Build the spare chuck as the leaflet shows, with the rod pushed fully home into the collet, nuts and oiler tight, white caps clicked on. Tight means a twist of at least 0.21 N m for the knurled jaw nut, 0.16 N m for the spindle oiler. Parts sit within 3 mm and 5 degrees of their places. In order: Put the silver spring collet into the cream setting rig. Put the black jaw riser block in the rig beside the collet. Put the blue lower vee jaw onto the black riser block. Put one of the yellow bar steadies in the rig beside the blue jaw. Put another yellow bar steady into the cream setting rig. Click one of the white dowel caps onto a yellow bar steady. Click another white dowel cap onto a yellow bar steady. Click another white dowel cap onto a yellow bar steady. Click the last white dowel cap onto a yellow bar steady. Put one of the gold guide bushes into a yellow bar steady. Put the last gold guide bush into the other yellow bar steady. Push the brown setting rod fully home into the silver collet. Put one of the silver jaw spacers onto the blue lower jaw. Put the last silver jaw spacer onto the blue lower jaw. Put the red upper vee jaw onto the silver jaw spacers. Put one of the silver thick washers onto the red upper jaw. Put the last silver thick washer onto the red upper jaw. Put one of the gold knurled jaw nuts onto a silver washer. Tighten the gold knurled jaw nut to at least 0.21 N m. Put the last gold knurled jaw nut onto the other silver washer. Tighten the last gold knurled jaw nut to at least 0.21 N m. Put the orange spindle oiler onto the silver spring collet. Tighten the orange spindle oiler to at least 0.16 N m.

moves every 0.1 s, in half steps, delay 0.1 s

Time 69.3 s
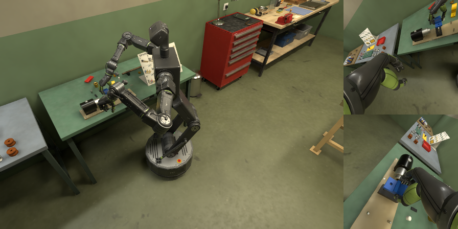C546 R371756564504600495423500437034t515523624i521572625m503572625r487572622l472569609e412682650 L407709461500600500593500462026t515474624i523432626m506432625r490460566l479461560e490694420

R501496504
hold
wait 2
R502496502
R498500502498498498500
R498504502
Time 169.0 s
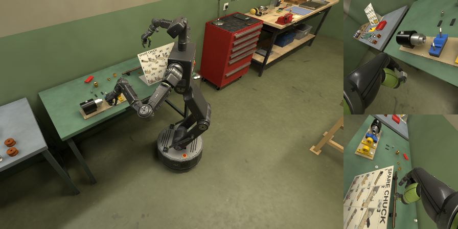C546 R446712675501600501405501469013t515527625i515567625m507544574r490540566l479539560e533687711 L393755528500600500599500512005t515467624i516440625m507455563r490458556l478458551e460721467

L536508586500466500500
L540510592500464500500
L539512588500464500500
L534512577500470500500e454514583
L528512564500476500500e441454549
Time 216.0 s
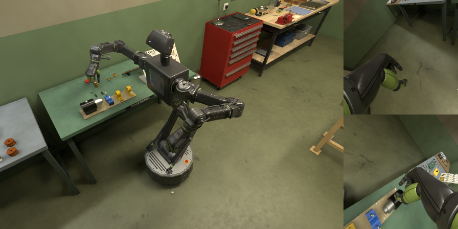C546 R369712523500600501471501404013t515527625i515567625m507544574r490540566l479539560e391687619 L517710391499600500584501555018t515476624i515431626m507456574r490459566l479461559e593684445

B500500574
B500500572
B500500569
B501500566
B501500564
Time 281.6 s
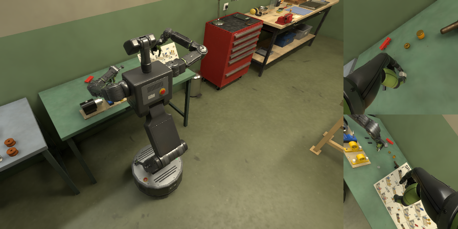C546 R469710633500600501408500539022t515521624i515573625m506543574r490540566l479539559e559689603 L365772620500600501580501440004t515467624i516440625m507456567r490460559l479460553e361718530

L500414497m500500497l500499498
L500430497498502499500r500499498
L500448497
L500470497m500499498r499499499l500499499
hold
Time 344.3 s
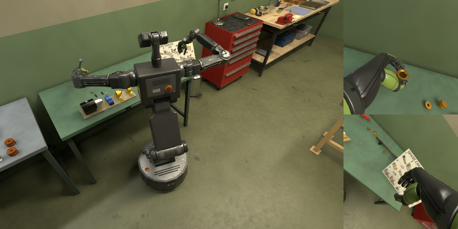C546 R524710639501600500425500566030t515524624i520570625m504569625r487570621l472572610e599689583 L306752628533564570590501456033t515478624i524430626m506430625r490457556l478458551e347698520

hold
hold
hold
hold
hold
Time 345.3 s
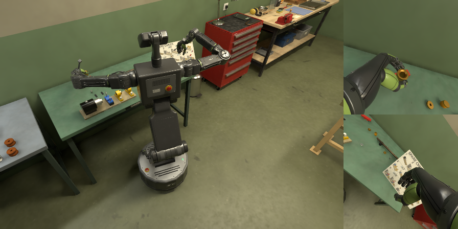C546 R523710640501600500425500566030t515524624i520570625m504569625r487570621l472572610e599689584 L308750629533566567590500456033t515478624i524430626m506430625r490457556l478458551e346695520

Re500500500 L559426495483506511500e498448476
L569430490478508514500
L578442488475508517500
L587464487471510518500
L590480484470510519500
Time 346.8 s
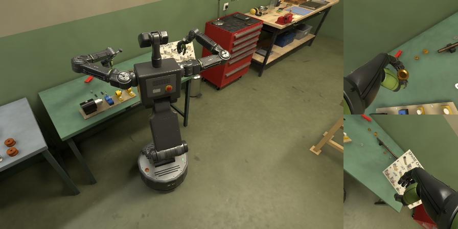C546 R524710640501600500425500566030t515524624i520570625m504569625r487570621l472572610e599689584 L373735615493600496575502433033t516479624i524430626m506430625r490457556l478458551e352671536

L582498481473510525500e547464586
L582500481473510525500t501476493e555464586
L582500481475510525500e566462586
L580502481475510525500e576472587
L580508481475510525500e579484584
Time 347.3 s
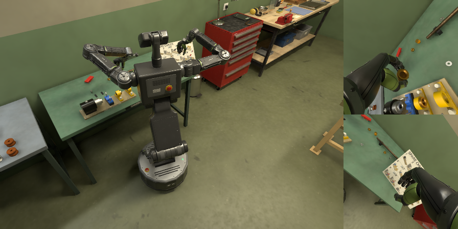C546 R524710640501600500425500566030t515524624i520570625m504569625r487570621l472572610e599689584 L394735609468591475567503426033t515478624i524430626m506430625r490457556l478458551e369662560

L583526480475508523500e589502587
L584546478476508521500e604508586
L572568480482506515500e601520575
L558582484488504511500
L543578485494502506500
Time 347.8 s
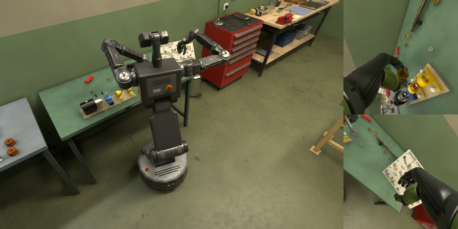C546 R524711640500600500425500566030t515524624i520570625m504569625r487570621l472572610e599689584 L415749604451578461562500422033t515478624i524430626m506430625r490457556l478458551e394667581

L530562487497502503500
L515536492497502501500
L506512496
hold
hold
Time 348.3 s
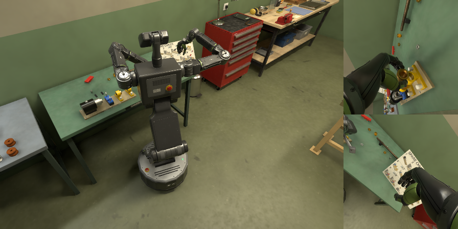C546 R524710640500600500425500566030t515524624i520570625m504569625r487570621l472572610e599689584 L419758602449576460561500421033t515478624i524430626m506430625r490457556l478458551e399674585

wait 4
L496498499
hold
L497498497
hold
hold
L497518501499500502500
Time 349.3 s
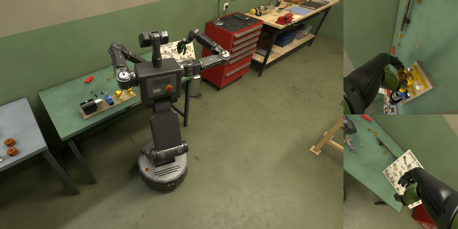C546 R524710640500600500425500566030t515524624i520570625m504569625r487570621l472572610e599689584 L419759603449577461561500421033t515478624i524430626m506430625r490457556l478458551e399674585

L496538505497500503500
L495542503497500503500
L496534501
L499530497e513520506
L499526496
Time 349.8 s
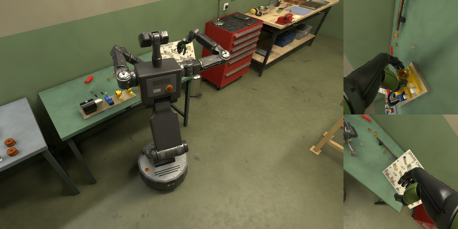C546 R524710640500600500425500566030t515524624i520570625m504569625r487570621l472572610e599689584 L418768604448575459561500421033t515478624i524430626m506430625r490457556l478458551e402682587

R499496496 L499514497
hold
hold
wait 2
L496496494499500502500
L494496494
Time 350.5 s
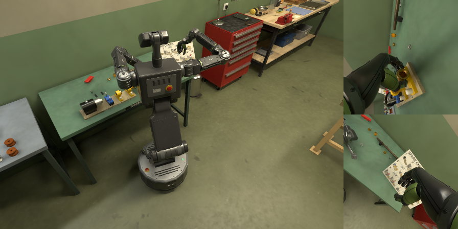C546 R524710640500600500425500566030t515524624i520570625m504569625r487570621l472572610e599689584 L418771604448575459561500421033t515478624i524430626m506430625r490457556l478458551e402683587

L494498494
L496498494
L496498494
L494496494
L494496494
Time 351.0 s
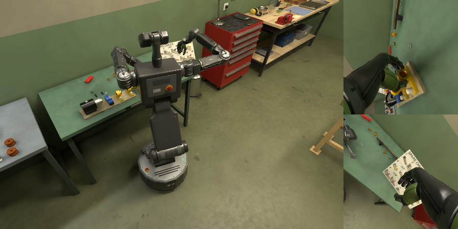C546 R524710640500600500425500566030t515524624i520570625m504569625r487570621l472572610e599689584 L417771602447574459561500421033t516478624i524430626m506431625r490457556l478458551e401683587

L494498494
L494498494
L494498494
L494496494
L492496493
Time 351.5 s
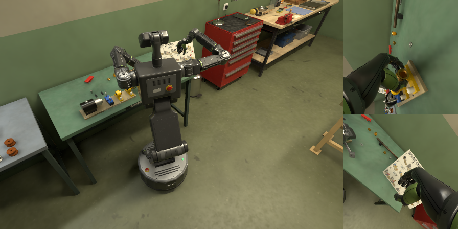C546 R524710640500600500425500566030t515524624i520570625m504569625r487570621l472572610e599689584 L415771601447574459561500421033t516478624i524430626m506431625r490457556l478458551e400683587

L492498493t500477493m500509497
L492498493
hold
hold
hold
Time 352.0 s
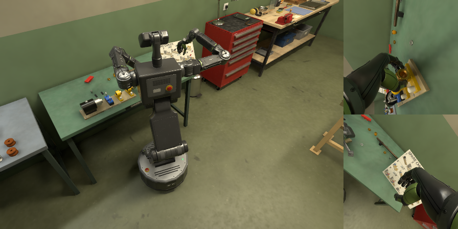C546 R524710640500600500425500566030t515524624i520570625m504569625r487570621l472572610e599689584 L414771600447574459561500421033t515478624i524430626m506431625r490457556l478458551e399683586

Lt500488498i499507499m500505499
Lt500500501i500501500m500501500
Lt500502500i500498500m500498500
Lt500503500i500496500m500496500
Lt500507499i500490499m500490499r500501502l500501501
Lm500492500r500502504l501503503
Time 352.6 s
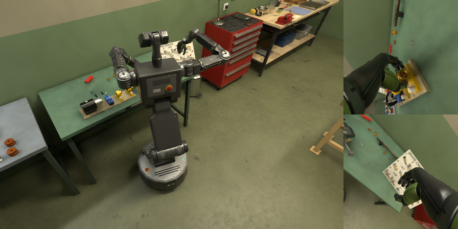C546 R524710640500600500425500566030t515524624i520570625m504569625r487570621l472572610e599689584 L414771600447574459561500421043t515483624i524425626m506425625r490458557l478459551e399682586

Lt500503500i499495500r500501503l501502505
Lm500499500r500501506
L501498498504502495500i500501500l500500502
L504498499509506486500t500499500i500501500r500501505l500500502
L504496501513508479500r500500502e455498483
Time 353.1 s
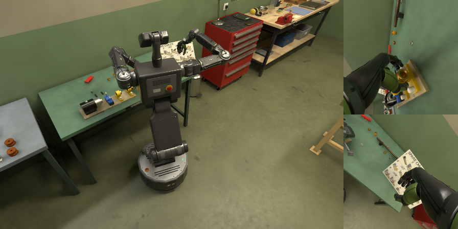C546 R524710640500600500425500566030t515524624i520570625m504569625r487570621l472572610e599689584 L414771601450578462559499419051t515486624i524421625m506421625r490460564l478461556e397682585

L503496503515510474500r500500502l500500502e445506475
L505498504518512472500
L506496502518514472500l501500502
L508494503518514470500
L508498503518512470500
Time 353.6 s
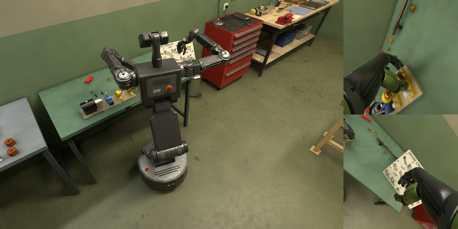C546 R524710640500600500425500566030t515524624i520570625m504569625r487570621l472572610e599689584 L417771603469593481549498413051t515486624i524421626m506421625r490460566l479461559e382681578

L506498502517512474500
L504496499513510479500
L503498499509506486500
L501498498504502493500
hold
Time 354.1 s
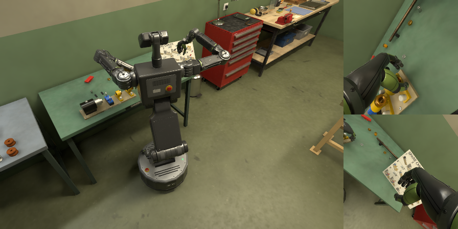C546 R524710640500600500425500566030t515524624i520570625m504569625r487570621l472572610e599689584 L419771604484598492542500409051t515486624i524421626m506421625r490460566l479461559e374681572

hold
Lt500488500i500512500m500512500
hold
Lt500489500i500512500m500512500
Lt500497500m500505500
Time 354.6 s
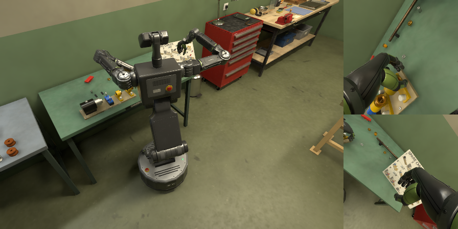C546 R524710640500600500425500566030t515524624i520570625m504569625r487570621l472572610e599689584 L419771604484598492543500410027t515475624i524433626m506433625r490460566l479461559e374681571

Lt500498500m500503500
Lt500497500
Lt500497499i500502499m500502499
Lt500498500i500500499m500501500
hold
Li500499500
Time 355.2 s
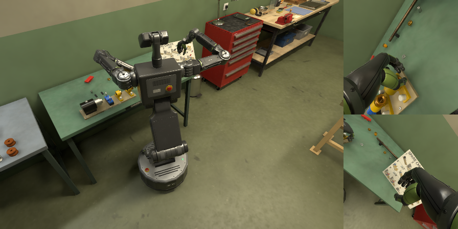C546 R524710640500600500425500566030t515524624i520570625m504569625r487570621l472572610e599689584 L419771604484598492543500410020t515471624i524436625m506436625r490460566l479461559e374681571

L497500497
hold
L499498497
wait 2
L497498497
L494498494
L491498490e485512489
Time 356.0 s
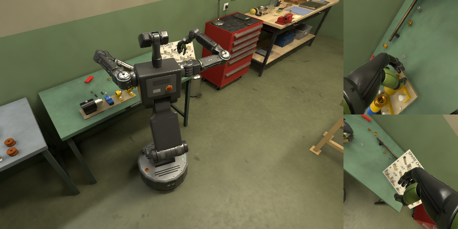C546 R524710640500600500425500566030t515524624i520570625m504569625r487570621l472572610e599689584 L419771603484598492543500410020t515471624i524436625m506436625r490460566l479461559e373681571

L489498490e482518485
L489500490e487510489
L491498490e489506490
L491498490m500499500e489502490
L491500490e492498493
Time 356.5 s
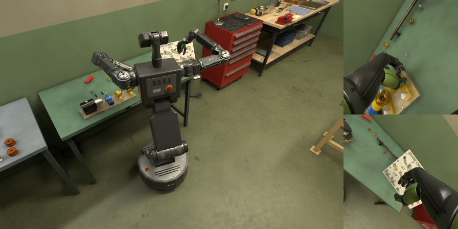C546 R524710640500600500425500566030t515524624i520570625m504569625r487570621l472572610e599689584 L416771601484598492543500410020t515471624i524436625m506436625r490460566l479461559e369684568

L491498490
L491498490
L491500490
L490498492e487510487
L490498492m500501500
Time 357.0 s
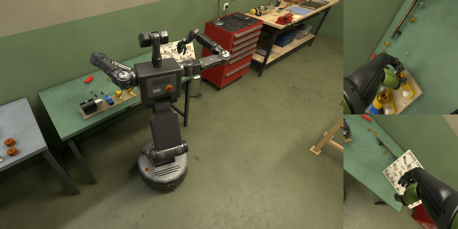C546 R524710640500600500425500566030t515524624i520570625m504569625r487570621l472572610e599689583 L414771600484598492542500409020t516471624i524436625m506435625r490460566l479461559e367684565

L499498497500500500500t498500500e503496503
L498500499e506496506
hold
Lt498500500
hold
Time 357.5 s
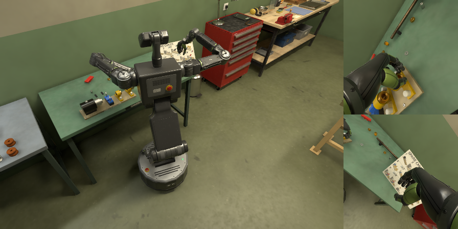C546 R524710640500600500425500566030t515524624i520570625m504569625r487570621l472572610e599689584 L414771600484598492542500409020t516470624i524436625m507436625r490460566l479461559e367684565

Lt497500500
L499498497t497504500i500497501m499497500
L504478501
L511454506t497505500i500498500m500496500
L505428504500504500500t498503500m500498500
L490410499501508498500t501500500m501500500e478436459
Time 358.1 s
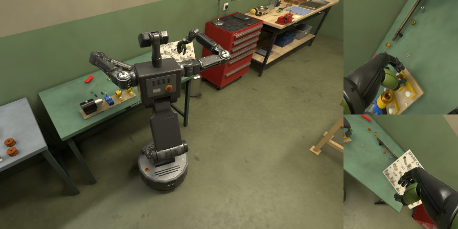C546 R524710640500600500425500566030t515524624i520570625m504569625r487570621l472572610e599689583 L416762601484598492541500409028t513475624i524433625m506432625r490460566l479461559e367679564

L470408490501514496500t502499500e459436427
L451414483502520494500m500501500e440452391
L437418479502524494500e436470366
L436422476500526494500e443488356
R499498497 L436424478501528492500e456508354
